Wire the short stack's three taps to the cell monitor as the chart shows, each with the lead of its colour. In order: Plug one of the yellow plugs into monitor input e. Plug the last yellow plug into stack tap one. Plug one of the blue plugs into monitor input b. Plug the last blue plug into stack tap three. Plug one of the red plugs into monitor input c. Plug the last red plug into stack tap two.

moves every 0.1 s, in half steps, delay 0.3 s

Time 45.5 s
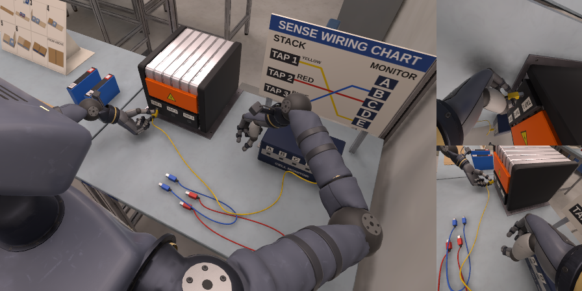C553 R519676377467589469461517591013t515527624i515566625m507543574r490541566l479539560e566636294 L440699427591504541500400509003t515467624i516443625m507455562r490458556l478459551e341652356

L496500509492518495500
L496498509491506496500
L498498508490488499500
L497498507492474503500
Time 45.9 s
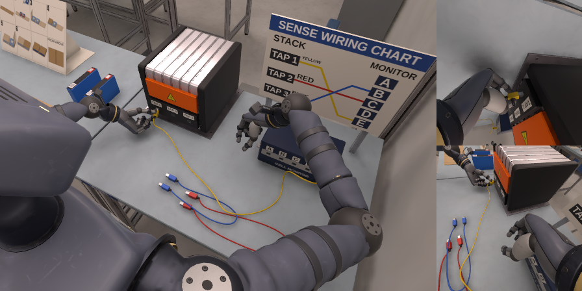C553 R519676377467589469461517591013t515527624i515566625m507543574r490541566l479539560e566636294 L441700427594504535500401512003t515467624i516443625m507455562r490458556l478459551e343653357

L499496506496468505500
L500496504498474504500
L500498507499484503500t505487496r500499499l500499500
L506496506502488503500
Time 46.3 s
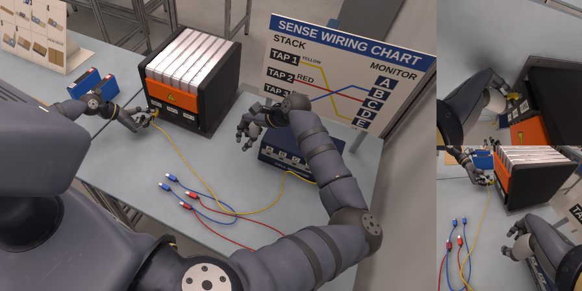C553 R519676377467589469461517591013t515527624i515566625m507543574r490541566l479539560e566636294 L440700428592506540498402519003t513467623i516443625m507455562r490458556l478459551e343652357

L533486501506496501500e526550481
L538484500506496499500e557608444
L500496504503484501500t501488497i502515495e572630411
R503502498500500500500 L482502504503474508500e569604417
